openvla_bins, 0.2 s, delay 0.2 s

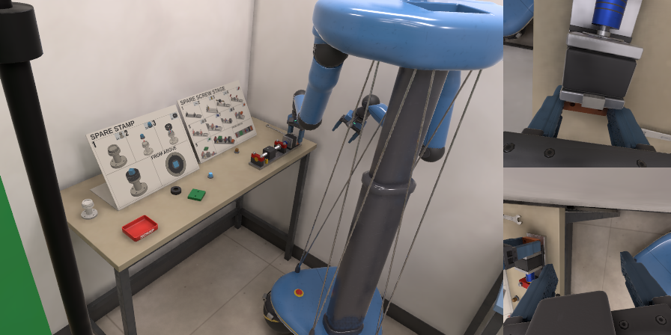R 433 -159 1813, -35 53 77, 79 61 -5, 84. L 223 -151 1965, -8 84 53, -77 -39 51, 53. Base. Camera 1782, 8 -85 -53

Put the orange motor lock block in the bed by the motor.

128 128 128 128 128 128 227 128 131 130 128 128 128 118 128 128 128
